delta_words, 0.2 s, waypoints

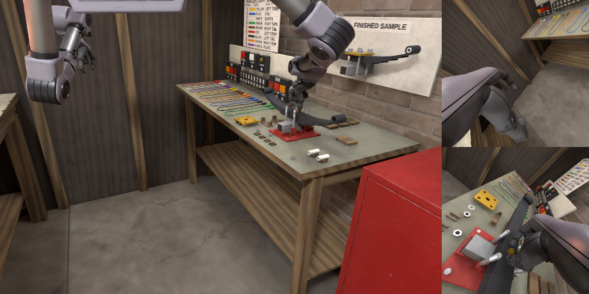R 323 377 1224, 13 99 10, -32 -5 95, 8, tips 16 30 124, 22 64 126, 5 43 74, -11 40 66, -27 38 60. L -536 210 1207, 0 100 0, 7 0 -100, 38, tips 15 -10 115, 24 -82 117, 5 -43 74, -11 -40 66, -27 -38 59. Base. Camera 1353, 0 41 91, 100 1 0

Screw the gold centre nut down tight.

R right 1 down 2 ccw 18 close 5t499504500i499495500m500500500r500500499l500500500 L right 0 close 1t500500500i500500500m500500500r500500500l500500500 B500500500
